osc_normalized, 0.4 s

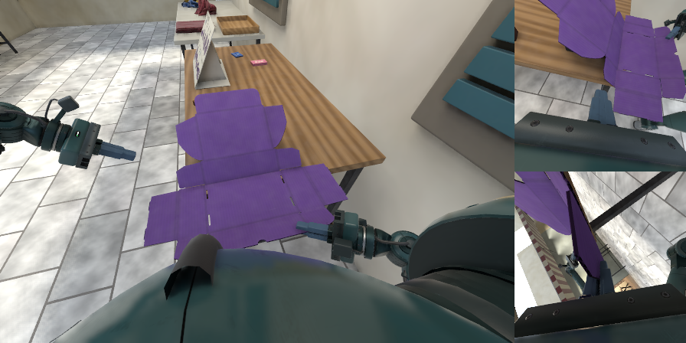R 275 -177 809, 55 79 -26, -42 0 -91, 3. L 538 218 907, 8 -75 -66, -100 -5 -7, 0. Base. Head -14 49. Camera 105 -20 1254, 64 -16 -75, -25 -97 0

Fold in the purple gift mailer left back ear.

[0.002, 0.175, -0.006, 0.001, -0.002, -0.020, 1.00, 0.000, 0.000, 0.000, 0.000, 0.000, 0.000, 1.00, 0.000, 0.000, 0.000, 0.000, 0.000]
